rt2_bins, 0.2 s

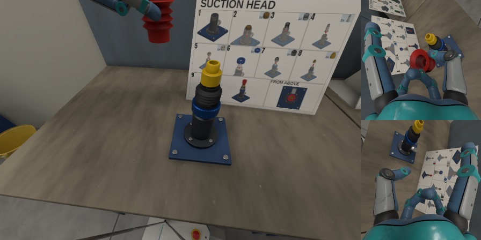R 398 -181 284, 18 68 -71, 97 -25 0, 56, tips 0 -35 123, 87 0 115, 0 34 123, 17 0 79. L 369 122 274, 26 -76 -59, -94 -33 1, 38, tips 0 27 123, 88 0 115, 0 -24 123, 17 0 79. Base. Head 16 48. Camera 152 22 303, 64 18 -74, 27 -96 0

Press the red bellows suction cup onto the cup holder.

0 128 128 128 128 128 128 143 128 128 128 128 128 128 128 128 128 128 128 128 122 104 127 129 128 114 208 128 128 128 128 128 128 128 128 128 128 128 128 128 128 128 128 128
